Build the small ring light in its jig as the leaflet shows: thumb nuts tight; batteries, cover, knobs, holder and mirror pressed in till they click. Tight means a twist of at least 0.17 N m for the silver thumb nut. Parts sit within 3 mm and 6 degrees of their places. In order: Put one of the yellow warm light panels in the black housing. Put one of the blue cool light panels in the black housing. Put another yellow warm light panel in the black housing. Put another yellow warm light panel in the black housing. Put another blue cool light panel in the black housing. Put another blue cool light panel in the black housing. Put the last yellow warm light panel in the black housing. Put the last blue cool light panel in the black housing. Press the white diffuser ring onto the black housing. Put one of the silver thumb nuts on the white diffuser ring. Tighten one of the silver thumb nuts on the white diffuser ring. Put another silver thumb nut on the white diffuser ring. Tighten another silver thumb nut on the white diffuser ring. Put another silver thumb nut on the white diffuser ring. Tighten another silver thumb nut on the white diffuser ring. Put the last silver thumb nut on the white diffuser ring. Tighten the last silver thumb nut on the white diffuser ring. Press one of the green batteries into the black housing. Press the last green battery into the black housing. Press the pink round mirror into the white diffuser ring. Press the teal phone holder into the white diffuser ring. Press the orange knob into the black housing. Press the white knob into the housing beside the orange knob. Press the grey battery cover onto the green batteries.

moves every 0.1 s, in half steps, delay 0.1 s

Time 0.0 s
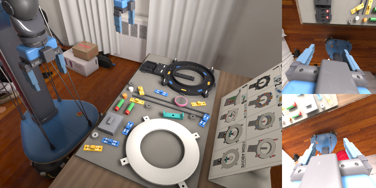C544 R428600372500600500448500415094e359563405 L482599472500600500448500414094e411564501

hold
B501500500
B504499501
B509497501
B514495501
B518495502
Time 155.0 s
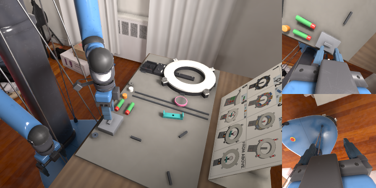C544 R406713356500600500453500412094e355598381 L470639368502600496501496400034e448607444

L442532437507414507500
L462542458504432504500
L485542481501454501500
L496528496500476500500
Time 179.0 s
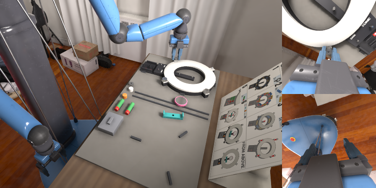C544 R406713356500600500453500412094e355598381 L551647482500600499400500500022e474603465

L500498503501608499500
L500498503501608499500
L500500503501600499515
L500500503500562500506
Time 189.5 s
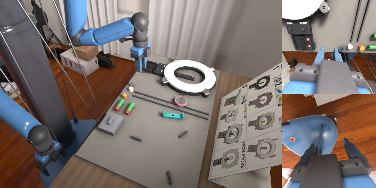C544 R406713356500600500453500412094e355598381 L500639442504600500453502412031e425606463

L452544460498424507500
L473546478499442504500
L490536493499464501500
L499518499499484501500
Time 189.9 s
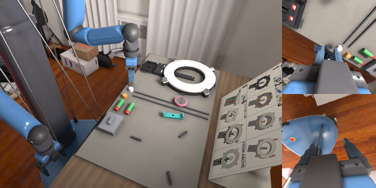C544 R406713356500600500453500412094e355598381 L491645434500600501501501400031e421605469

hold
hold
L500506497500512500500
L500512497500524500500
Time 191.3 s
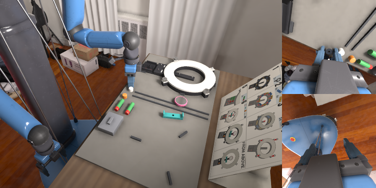C544 R406713356500600500453500412094e355598381 L490654433499600500493500400031e420605470

hold
hold
hold
hold
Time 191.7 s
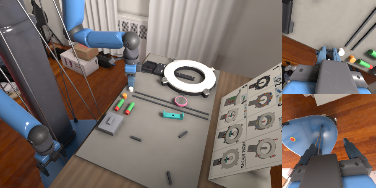C544 R406713356500600500453500412094e355598381 L490654433499600500493500400021e420605470

L500492500
L500482500
L500466500500496500500
L500454500499490499500
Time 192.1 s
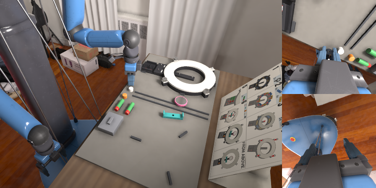C544 R406713356500600500453500412094e355598381 L490651433500600500493500400021e421605470

L504446501499484499500
L511446503499480496500
L535452510497476491500
L562462521495470489500
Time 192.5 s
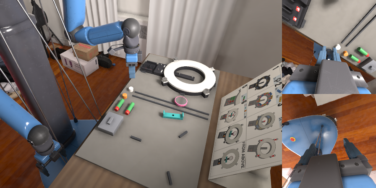C544 R406713356500600500453500412094e355598381 L491641433502600499504499400021e422605468

L585478524494466491500
L596494524497466494500
L599500524499466496500
L597500525500464497500
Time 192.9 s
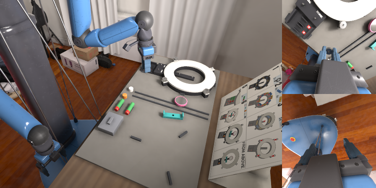C544 R406713356500600500453500412094e355598381 L511636439508600497531494405021e433608461

L596502527500464500500
L594502528499464501500
L594502525499464501500
L594500525500466503500
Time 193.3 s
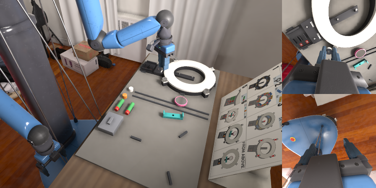C544 R406713356500600500453500412094e355598381 L530636444509600498553494415021e451608456

L597500525500466506500
L599500524500464508500
L599500524501464510500
L599500524500466508500
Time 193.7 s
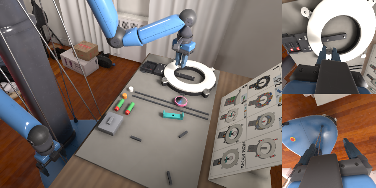C544 R406713356500600500453500412094e355598381 L554636451503600500576498435021e473604455

L597500525500466503500
L596500527500464500500
L596498527501464499500
L597498525500466497500
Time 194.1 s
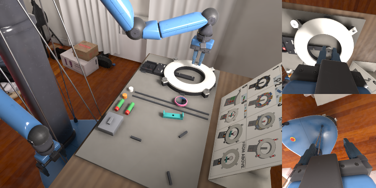C544 R406713356500600500453500412094e355598381 L573637456499600500589501455021e494593457

L593500521500468497500
L586502520501468499500
L563506516501476499500
L539508509499484499500
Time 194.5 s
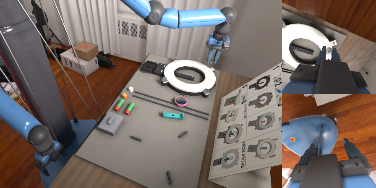C544 R406713356500600500453500412094e355598381 L593637461499600500598501479021e513576459

L520508503
L506502500500498497500
hold
hold
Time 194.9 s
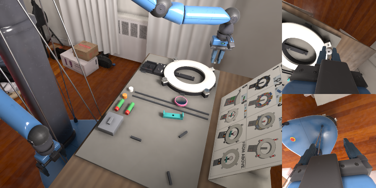C544 R406713356500600500453500412094e355598381 L598638463500600500599500487021e519568460

L500518500499500501500
L499534499
L499528499
L500514500
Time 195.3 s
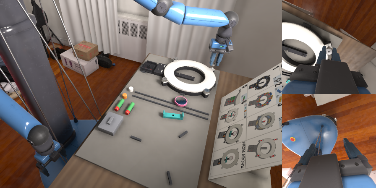C544 R406713356500600500453500412094e355598381 L598643462499600499599501487021e520567460

L500506500
L499508501
L499508501
L499510501
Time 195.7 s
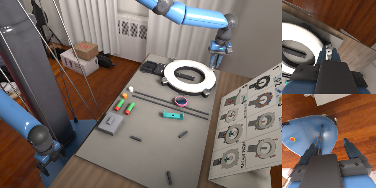C544 R406713356500600500453500412094e355598381 L598644462500600499599500487021e521566460

hold
hold
hold
hold
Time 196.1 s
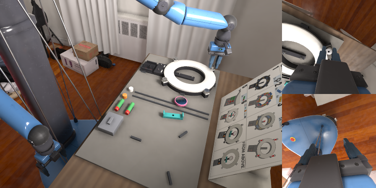C544 R406713356500600500453500412094e355598381 L598646463500600499599500487021e521565460

hold
L500506500
L500510500501508499500
L500506500501544499500
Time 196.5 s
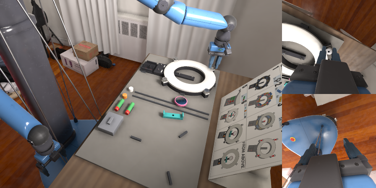C544 R406713356500600500453500412094e355598381 L598646463500600499599500487021e521565460

L501504499500582500500
L501504499500598500500
L501504499500602500500
L501504499500604500500
